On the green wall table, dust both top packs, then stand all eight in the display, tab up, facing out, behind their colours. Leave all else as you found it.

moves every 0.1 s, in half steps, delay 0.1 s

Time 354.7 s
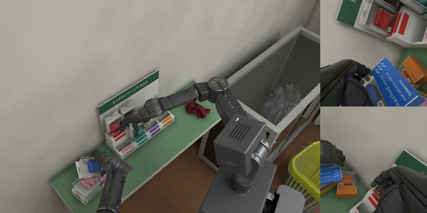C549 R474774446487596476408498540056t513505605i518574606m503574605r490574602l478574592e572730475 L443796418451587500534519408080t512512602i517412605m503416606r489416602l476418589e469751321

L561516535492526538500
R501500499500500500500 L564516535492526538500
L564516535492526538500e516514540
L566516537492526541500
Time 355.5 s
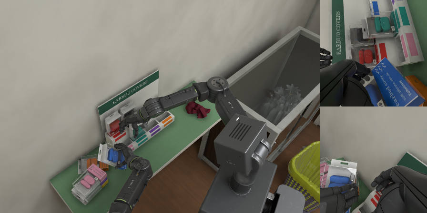C549 R474774445488596475408498538057t513505605i518574606m503574605r490574602l478573592e572730475 L462801431420558513496517401080t512512602i517412605m503416606r489416602l476418589e474757333

L562512533493522542500e524510546
L560510531493522542500t498477504i501509503
L556508530493522542500
L555506528493522542500
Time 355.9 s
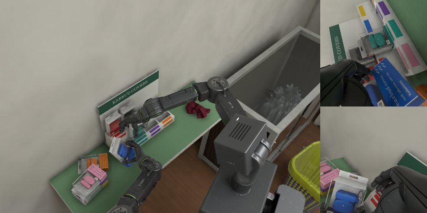C549 R474774445488596475408498538057t513505605i518574606m503574605r490574602l478573592e572730475 L472802437410538522480510402080t512512602i517412604m503416606r489416602l476418589e479760340

L550504527493520539500
L536502518497514528500
hold
hold
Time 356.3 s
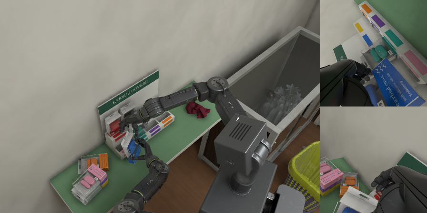C549 R474774445488596475408498538057t513505605i518574606m503574605r490574602l478573592e572730475 L480803442407518531468501405080t512513602i518411604m503416606r489416602l476418589e483761346

hold
L500498497499500501500
hold
hold
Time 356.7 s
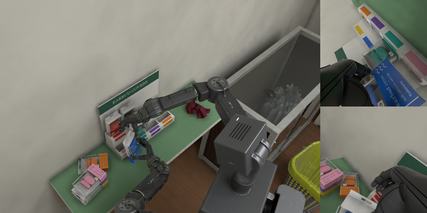C549 R474774445488596475408498538057t513505605i518574606m503574605r490574602l478573592e572730475 L481803442407516532467499406080t512513602i518411604m503416606r489416602l476418589e483761346

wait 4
Lt499477504i499511503
hold
hold
R503526494
R504550493
R506562492500502500500
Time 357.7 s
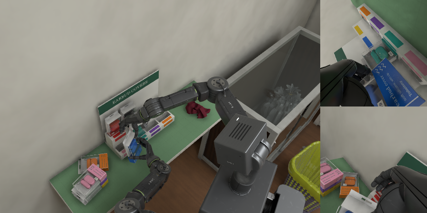C549 R474775445488596475408498538057t513505605i518574606m503574605r490574602l478573592e572731475 L481803443407516532467499406080t512513602i517411604m503416606r489416602l476418589e483761346

R507552493500502503500i500499500m500497500r500498500l499500500
R507540493t500502500i500496500m500495500r500495500l499498499
R510528493
Rm500495500r500495500
